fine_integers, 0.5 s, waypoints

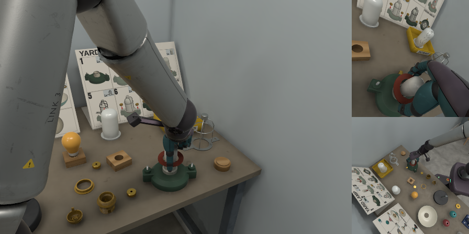R 527 -6 81, 0 0 -100, 91 42 0, 68, tips 15 6 125, 24 90 126, 7 90 126, -10 42 57, -22 42 52. Camera 6 -278 558, 77 39 -50, 48 -87 6
52680,-564,8108,-16859,-26482,-4,6825,1468,633,12481,2398,8964,12584,653,8953,12556,-973,4179,5744,-2172,4169,5217

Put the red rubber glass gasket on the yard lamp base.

52722,-578,7100,-16860,-26483,-7,5373,1484,1389,12500,2367,8561,12613,652,8693,12547,-986,4111,5783,-2146,4170,5211
